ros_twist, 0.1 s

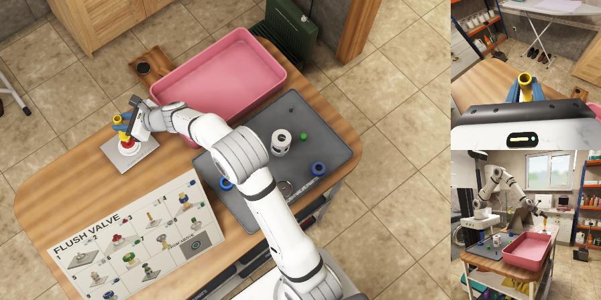R 749 138 188, 62 54 -56, 65 -76 -1, 22. Base. Camera 3 266 1654, 32 -21 -93, -58 -81 -2

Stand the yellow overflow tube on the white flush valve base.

twist: {linear: {x: 0.001, y: -0.002, z: -0.030}, angular: {x: 0.00, y: 0.00, z: 0.00}}
gripper: {position: 0.000}
cmd_vel: {linear: {x: 0.000, y: 0.000}, angular: {z: 0.00}}
